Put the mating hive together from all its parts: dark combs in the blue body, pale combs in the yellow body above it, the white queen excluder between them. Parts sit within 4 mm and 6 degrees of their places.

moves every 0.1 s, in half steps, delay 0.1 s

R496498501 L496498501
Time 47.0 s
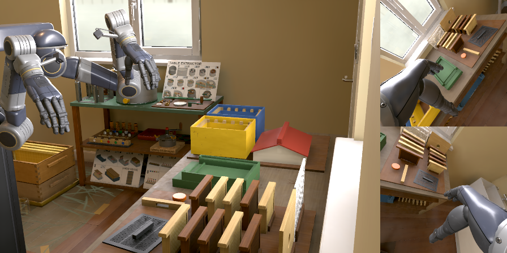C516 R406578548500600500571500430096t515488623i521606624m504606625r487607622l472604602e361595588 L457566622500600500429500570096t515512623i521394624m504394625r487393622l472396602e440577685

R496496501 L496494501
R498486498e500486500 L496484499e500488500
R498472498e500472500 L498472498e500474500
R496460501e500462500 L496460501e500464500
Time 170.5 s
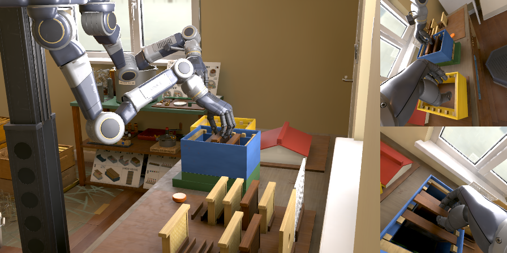C516 R526602595508599507594495466016t515531624i522561625m505561626r487561622l473558610e438584557 L503586678500600499487501599029t515475624i521431626m504431626r488431621l472429609e434566713

R497512496
R497508496
R498506498
R498504498
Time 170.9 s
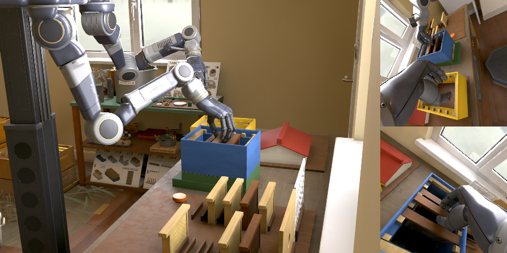C516 R526604595508599507594495466016t515531624i522561625m505561626r487560622l473558610e437585557 L503586678500600499487501599029t515475624i521431626m504431626r488431621l472429609e434566713

hold
hold
hold
Rt500507498i499496499m500499499r500499499
Rt499500500i500499500m500499500r500500501
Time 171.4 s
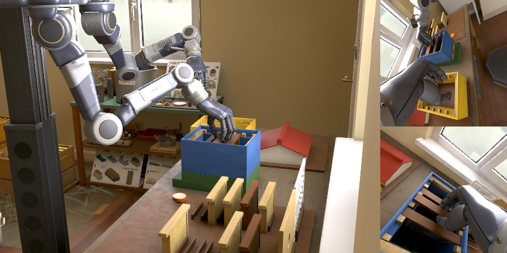C516 R526605595508599507594495466016t515530624i522561625m505561626r487560622l473558610e437585556 L503586678500600499487501599029t515475624i521431626m504431626r488431621l472429609e434566713

Rt500498500i500502500m500502500r500502500l500502500
Rt500497500i501503500m500503500r500503500l500503500
Rt500497500i500504500m500504500r500504499l500505500
hold
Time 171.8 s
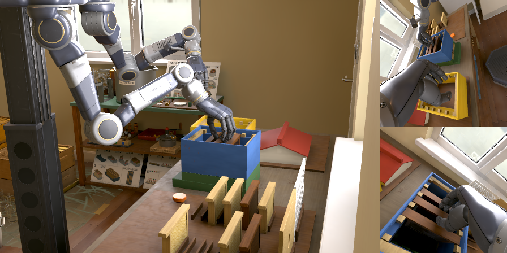C516 R526605595508599507594495466022t515527624i522564625m505564625r487563622l473561610e437585556 L503586678500600499487501599029t515475624i521431626m504431626r488431621l472429609e434566713

Rt500499500i500503500m500504500r500505500l500506500
Rl500505500
Rt500501500i500501500
hold
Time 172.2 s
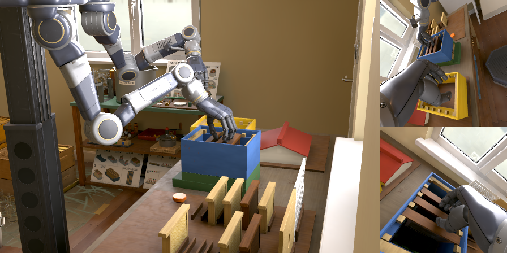C516 R526605595508599507594495466025t515527624i522567626m505567625r487568622l473567610e437585556 L503586678500600499487501599029t515475624i521431626m504431626r488431621l472429609e434566713

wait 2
R498480498t500498500i500501500m500503501r500501500l500504500
R497462494
R497454476m500501500
R499460453498500500500i499501500
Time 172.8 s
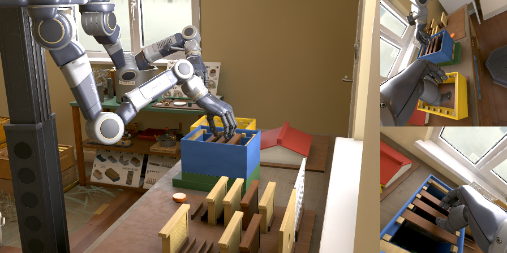C516 R526600594508599507594495466028t515525624i522567626m505569626r487569622l473571610e439584556 L503586678500600499487501599029t515475624i521431626m504431626r488431621l472429609e434566713

R503472432
R503486420498500500500
R502492414
R502492414498500500500e491504475
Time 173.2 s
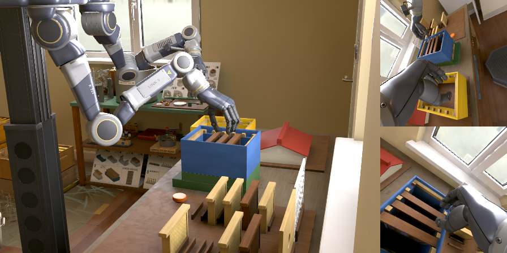C516 R526594579508600505594494466029t515525624i521568626m505569625r487569622l473571610e436585553 L503586678500600499487501599029t515475624i521431626m504431626r488431621l472429609e434566713

R502494414
R504496414498500500500
R506500415
R508500415
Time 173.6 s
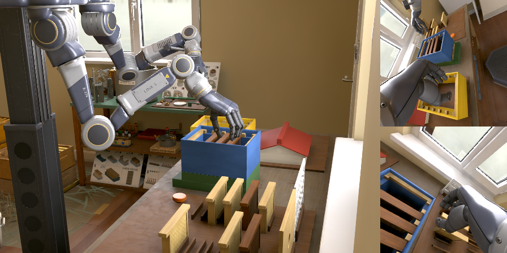C516 R527593562508600505594494466029t515525624i521568626m505569625r487569622l473571610e435586549 L503586678500600499487501599029t515475624i521431626m504431626r488431621l472429609e434566713

R512500416
R514500416
R517504417
R518504417500500500500
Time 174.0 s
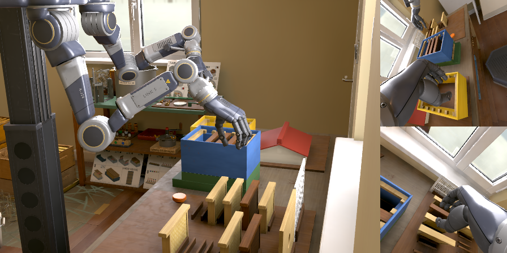C516 R530594544507600504594494466029t515525624i521568626m505569625r487569622l473571610e435585546 L503586678500600499487501599029t515475624i521431626m504431626r488431621l472429609e434566713

R517504417
R515506418
R513506420
R513506420
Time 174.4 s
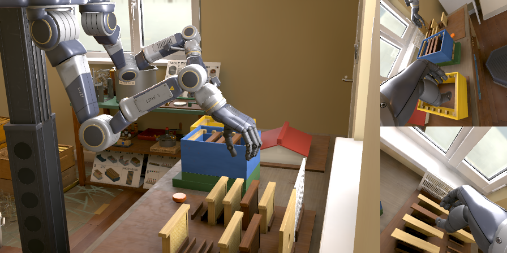C516 R534595526507600504594495466029t515525624i521568626m505569625r487569622l473571610e438583541 L503586678500600499487501599029t515475624i521431626m504431626r488431621l472429609e434566713

R513510418
R513512418
R509514419
R504516418
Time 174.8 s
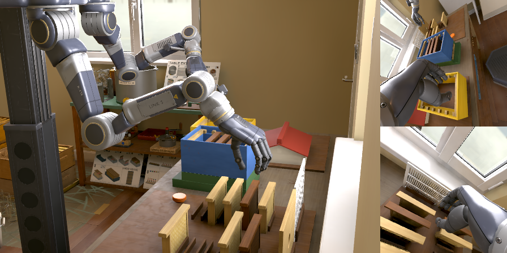C516 R538598506507600505594495466029t515525624i521568626m505569625r487569622l473571610e443579534 L503586678500600499487501599029t515475624i521431626m504431626r488431621l472429609e434566713

R498518417
R490520416
R483526422
R478532431
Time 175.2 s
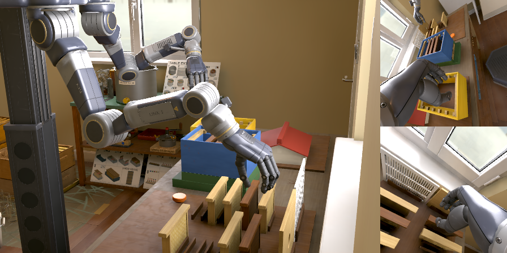C516 R537603487507600505594495466029t515525624i521568626m505569625r487569622l473571610e444576528 L503586678500600499487501599029t515475624i521431626m504431626r488431621l472429609e434566713

R479540445
R481544457
R486536470
R490524482
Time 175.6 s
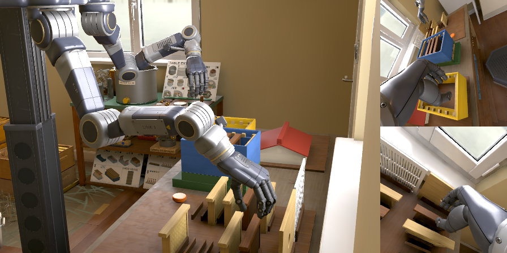C516 R533612476507600505594495466029t515525624i521568626m505569625r487569622l473571610e443575525 L503586678500600499487501599029t515475624i521431626m504431626r488431621l472429609e434566713

R494510491
R496502499
hold
hold
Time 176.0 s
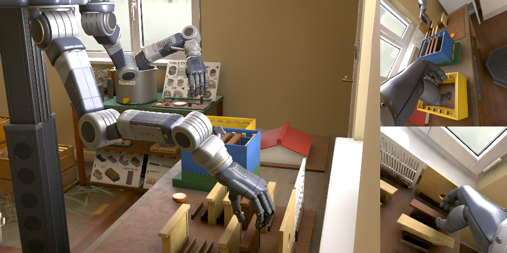C516 R533614474507600504594495466029t515525624i521568626m505569625r487569622l473571610e443575525 L503586678500600499487501599029t515475624i521431626m504431626r488431621l472429609e434566714

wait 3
R498500502
hold
hold
R498498500
hold
R498500500
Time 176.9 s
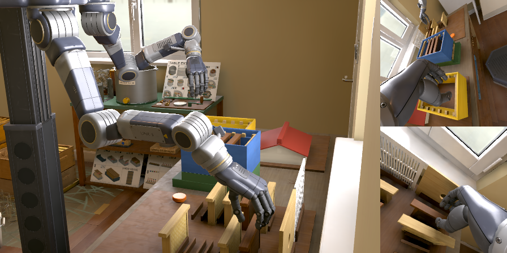C516 R533614475507600504594495466029t515525624i521568626m505569625r487569622l473571610e443576525 L503586678500600499487501599029t515475624i521431626m504431626r488431621l472429609e434566714

R498504500
R498510500
R498514500
R498516500
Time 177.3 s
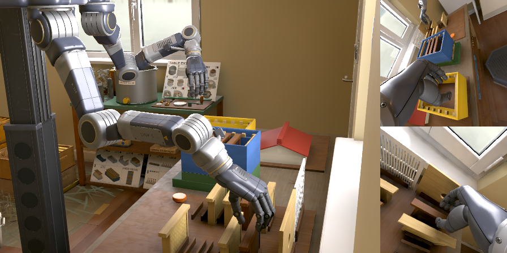C516 R533616475507600504594495466029t515525624i521568626m505569625r487569622l473571610e443576526 L503586678500600499487501599029t515475624i521431626m504431626r488431621l472429609e434566714

R498518500
R498518500
R498514500
R498512500
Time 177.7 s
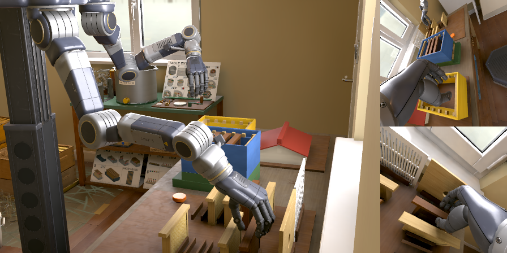C516 R533620475507600504594495466029t515525624i521568626m505569625r487569622l473571610e443576526 L503586678500600499487501599029t515475624i521431626m504431626r488431621l472429609e434566714

R498508500
R498504500
hold
hold
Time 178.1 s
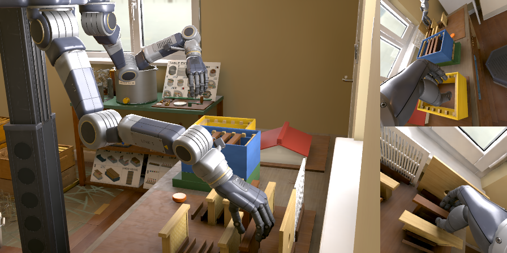C516 R533622475507600504594495466029t515525624i521568626m505569625r487569622l473571610e443576526 L503586678500600499487501599029t515475624i521431626m504431626r488431621l472429609e434566714

hold
Rt500505500i500494500m499495500r500495500l500495500
hold
Rt500505500i500494500m500495500r500495500l500495500
Rt500504500i500494500m500494500r500494500l500495500
Rt500501500i500498500m500495500r500495500l500494500
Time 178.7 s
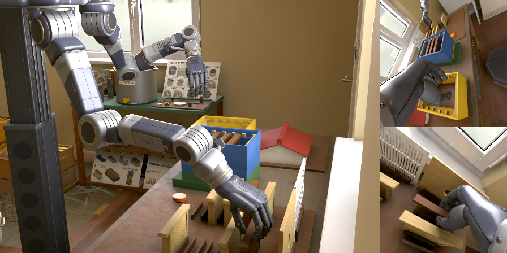C516 R533622475507600504594495466019t515529624i521563626m504563625r487564622l473566610e443576526 L503586678500600499487501599029t515475624i521431626m504431626r488431621l472429609e434566714

Rt500499500m500494500r500494500l500494500
Rt500506498i500496498m500500499r500499500l500494500
Rt501514497i500493498m500500499r500498499
Rt502519495i500492498m500499499
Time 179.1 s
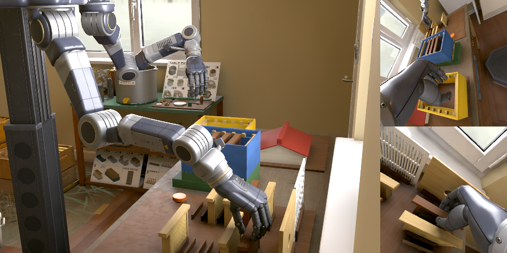C516 R533621475507600504594495466018t515527625i521560625m504560626r487559622l473559610e443576526 L503586678500600499487501599029t515475624i521431626m504431626r488431621l472429609e434566714

Rt501517496i500492498m500497499r501498499
Ri499490497m501496498
hold
Rt501515495
hold
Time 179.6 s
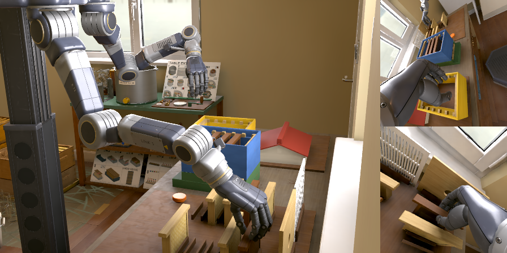C516 R533622475507600504594495466016t515530624i521560626m505561625r488561622l473557610e443576526 L503586678500600499487501599029t515475624i521431626m504431626r488431621l472429609e434566714

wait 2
R498484500
R498466502
R498444500
R496430501
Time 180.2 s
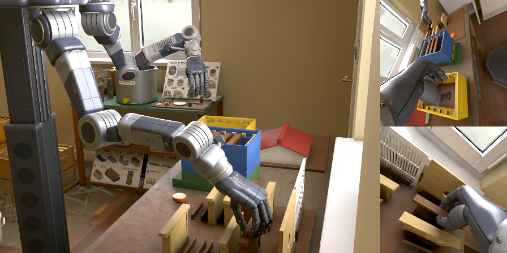C516 R533617475507600504594495466016t515530624i521561626m505561625r488560622l473557610e443576526 L503586678500600499487501599029t515475624i521431626m504431626r488431621l472429609e434566714

R496424501e505488485
R498422500
R499424506
R497432517
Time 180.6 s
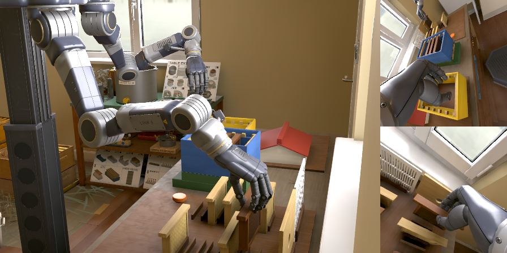C516 R533602475508600504594494466015t515530624i520561626m505561625r488560622l473557610e444574523 L503585678500600499487501599029t515475624i521431626m504431626r488431621l472429609e434566713

R501442536
R505452556500502502500
R505464566
R505472568
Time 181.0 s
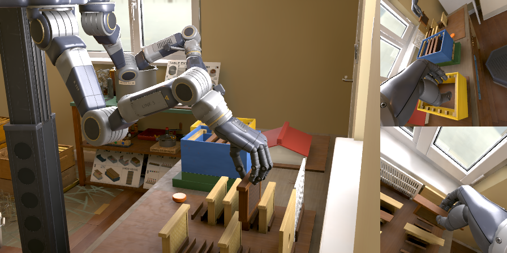C516 R533590482507600504594495465015t515531624i520561626m505561625r488560622l473557610e446573524 L503586678500600499487501599029t515475624i521431626m504431626r488431621l472429609e434566713

R506474570502500500500
R506476572
R506478572m500497499
R506480570502502502500
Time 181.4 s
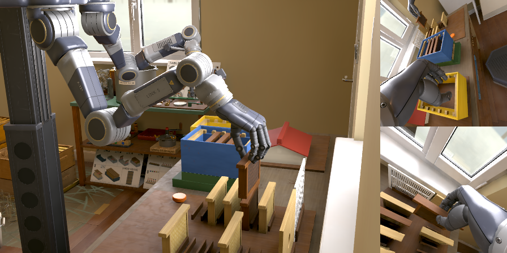C516 R535583500507600505593495465015t515531624i520561626m505561625r488560622l473557610e447576530 L503586678500600499487501599029t515475624i521431626m504431626r488431621l472429609e434566713

R502482571
R502484573
R502486573
R504486573
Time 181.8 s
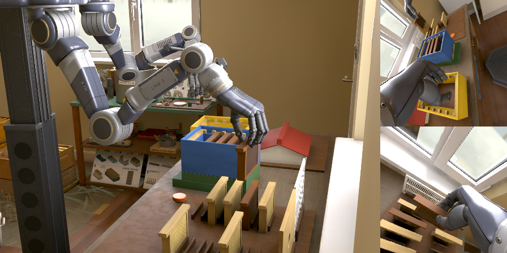C516 R536580514507600505593496464015t515531624i520561626m504561625r488560622l473557610e448576534 L503586678500600499487501599029t515475624i521431626m504431626r488431621l472429609e434566713

R504488573
R504490573
R502492573
R500492573
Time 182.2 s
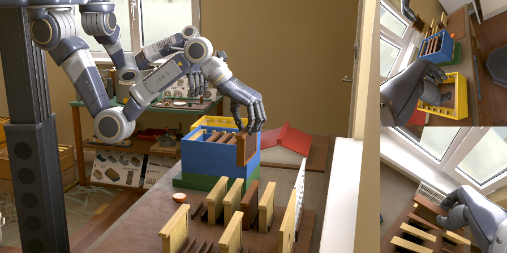C516 R538578530507600505593496464015t515531624i520561626m504561625r488560622l473557610e449577539 L503586678500600499487501599029t515475624i521431626m504431626r488431621l472429609e434566713

R498494572502502500500
R494496573e507498515
R490496573
R487496572
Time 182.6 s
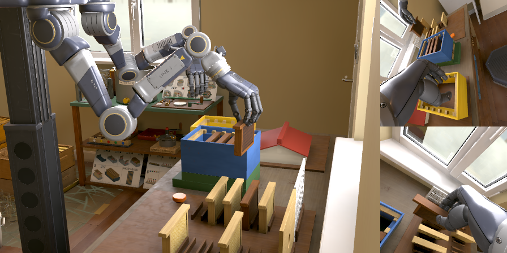C516 R538577549507600506593496463015t515531624i520561626m504561625r488560622l473557610e451577544 L503586678500600499487501599029t515475624i521431626m504431626r488431621l472429609e434566713

R490498573
R494496574
R496496576
R500498575
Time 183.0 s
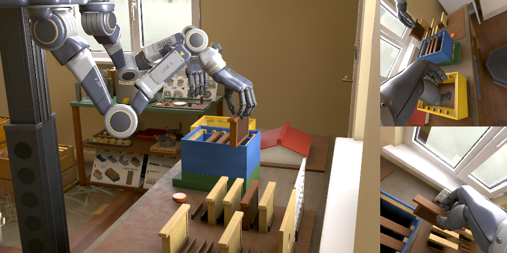C516 R536576564507600506593496463015t515531624i520561626m504561625r488560622l473557610e452577548 L503586678500600499487501599029t515475624i521431626m504431626r488431621l472429609e434566713

R507500570
R515504566
R517510558t500515496m500498500
R515512546
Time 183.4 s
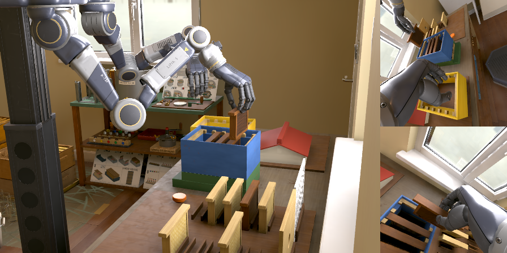C516 R539577582506600506593496463015t515531624i520561626m504561625r488560622l473557610e457573556 L503586678500600499487501599029t515475624i521431626m504431626r488431621l472429609e434566713

R511512535
R507508523
R500504510
hold
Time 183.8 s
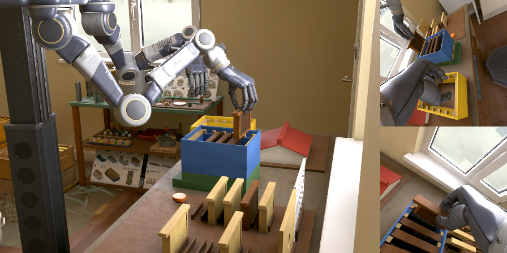C516 R542580588506600506593496463015t515531625i520561626m504561626r488560622l473557610e459572558 L503586678500600499487501599029t515475624i521431626m504431626r488431621l472429609e434566713

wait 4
R497498496
hold
hold
R497500496
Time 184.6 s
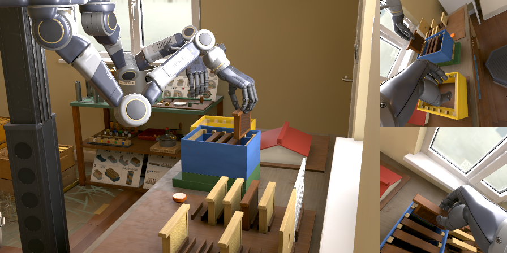C516 R542580589507600506593496463015t515531625i520561626m504561626r488560622l473557610e458572558 L503586678500600499487501599029t515475624i521431626m504431626r488431621l472429609e434566713

Ri500489496
hold
R499504496
R499512494500498500500
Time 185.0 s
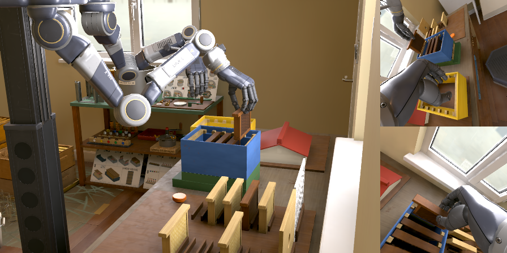C516 R542580588507600506593496463015t515530625i521560626m504561626r488560622l473557610e458572558 L503586678500600499487501599029t515475624i521431626m504431626r488431621l472429609e434566713

R499522494
R497528494502498500500
R497530494502498500500
R497532496
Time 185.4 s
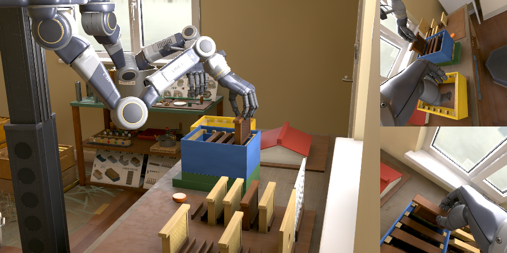C516 R542586588506600507593497464015t515530625i521560626m504561626r488560622l473557610e456574557 L503586678500600499487501599029t515475624i521431626m504431626r488431621l472429609e434566713

R500532498
R498532498
R498532498
R498532498
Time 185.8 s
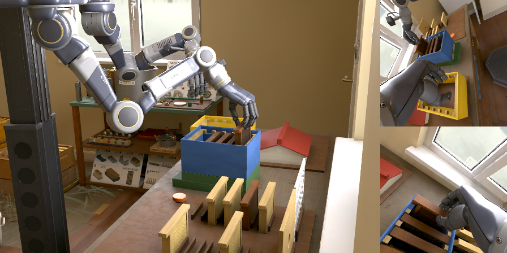C516 R542594588506600507594497465015t515530625i521560626m504561626r488560622l473557610e452577556 L503586678500600499487501599029t515475624i521431626m504431626r488431621l472429609e434566713

R498530498
R497524496
R498516498
R498510498
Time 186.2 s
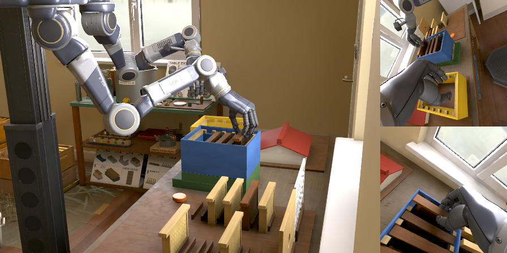C516 R542599587506600507593497465015t515530625i521560626m504561626r488560622l473557610e450578556 L503586678500600499487501599029t515475624i521431626m504431626r488431621l472429609e434566713

R498504498
hold
hold
R496506499
R496512501
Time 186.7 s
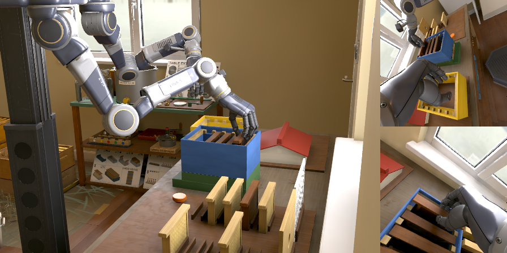C516 R542600588506600507594497465015t515530625i521560626m504561626r488560622l473557610e450579556 L503586678500600499487501599029t515475624i521431626m504431626r488431621l472429609e434566713

R496510501
hold
hold
hold
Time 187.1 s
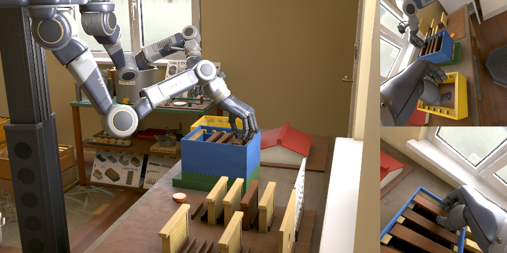C516 R542602588506600507594497465015t515530625i521560626m504561626r488560622l473557610e449579556 L503586678500600499487501599029t515475624i521431626m504431626r488431621l472429609e434566713

Rt501508498i500495498m500499499r500499500
Rt501500500i500499500m500499500r500499500
Rt500498500i500501500m500502500r500502500l500502500
Rt500497500i500503500m500503500r500503500l500503500
Rt499497500i500504500m500505500r500505500l500505500
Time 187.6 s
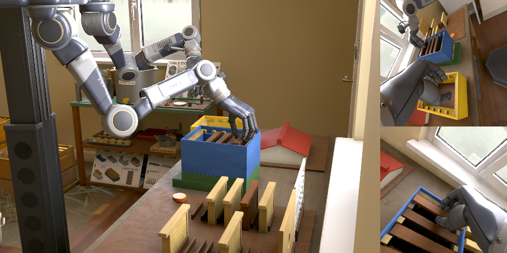C516 R542602588506600507594497465019t516528625i521561626m504562626r488561622l473558610e449579556 L503586678500600499487501599029t515475624i521431626m504431626r488431621l472429609e434566713

Rt500497500i500506500m500505500r500506500l500509500
Rt500499500i500504500l500510500
hold
Rt500501500
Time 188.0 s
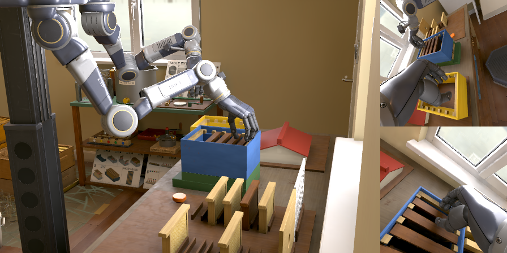C516 R542602588506600507594497465026t515526625i521567626m504566625r488567622l473568610e449579556 L503586678500600499487501599029t515475624i521431626m504431626r488431621l472429609e434566713

hold
Rl499500500
Rm499501500
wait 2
R497482496m500502500
R496464491
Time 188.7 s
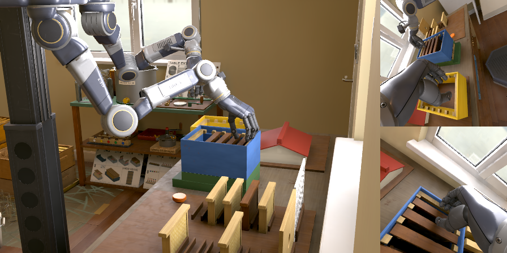C516 R542602588506600507594497465026t515526625i521567626m503567625r488568622l472570610e449579556 L503586678500600499487501599029t515475624i521431626m504431626r488431621l472429609e434566713

R492462467498500498500e505498483
R488470439493500495500m501500500
R485482421493500495500m500499500
R484490418495498497500
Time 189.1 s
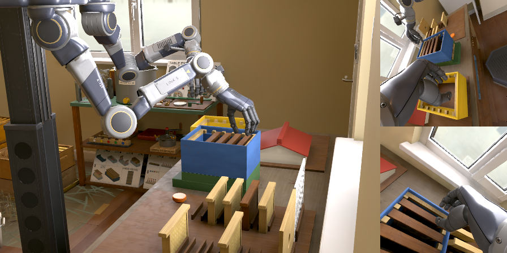C516 R540595579509600504593493465027t515526625i521567626m504568625r488568622l472570610e449579553 L503586678500600499487501599029t515475624i521431626m504431626r488431621l472429609e434566713

R484494418495498497500
R484496420495500497500
R488498419497500496500
R494502418497500496500
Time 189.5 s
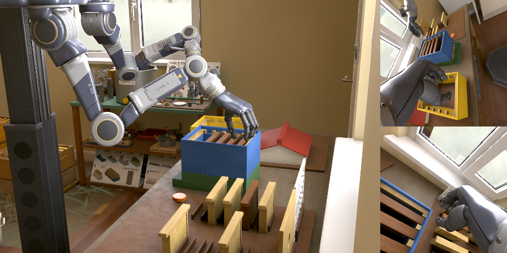C516 R537594561511599501593490466026t515526625i521567626m504567625r488568622l472570610e442583548 L503586678500600499487501599029t515475624i521431626m504431626r488431621l472429609e434566713

R502508416
R509512419
R513518422
R514526426
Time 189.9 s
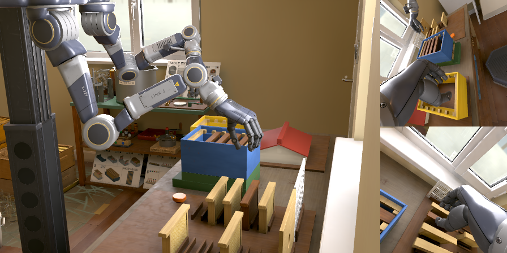C516 R539597541512599500593489466026t515526625i521567626m504567625r488568622l472570610e438584544 L503586678500600499487501599029t515475624i521431626m504431626r488431621l472429609e434566713

R511536429
R504544436
R497552452
R490554471
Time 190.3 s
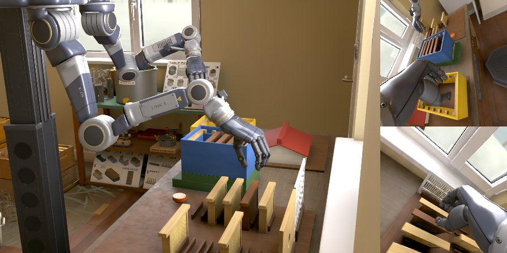C516 R541606527512599500593489466026t515526625i521567626m504567625r488568622l472570610e436584542 L503586678500600499487501599029t515475624i521431626m504431626r488431621l472429609e434566713

R491546485
R495532493
R497516496
hold
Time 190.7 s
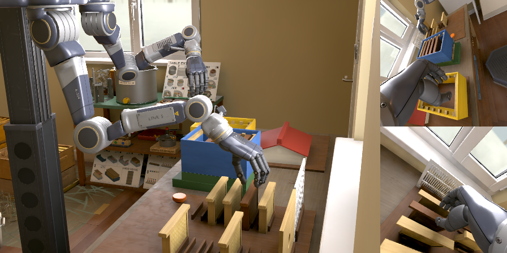C516 R540614525512599500593489466026t515526625i521567626m504567625r488568622l472570610e434585543 L503586678500600499487501599029t515475624i521431626m504431626r488431621l472429609e434566713

R498498500
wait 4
R498498500
hold
hold
hold
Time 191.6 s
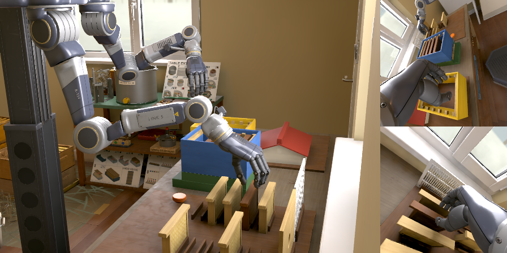C516 R540614526512599499593489466026t515526625i521567626m504567625r488568622l472570610e433585543 L503586678500600499487501599029t515475624i521431626m504431626r488431621l472429609e434566713

R498502500
R498508500
R496514501
R494518501
R496520499
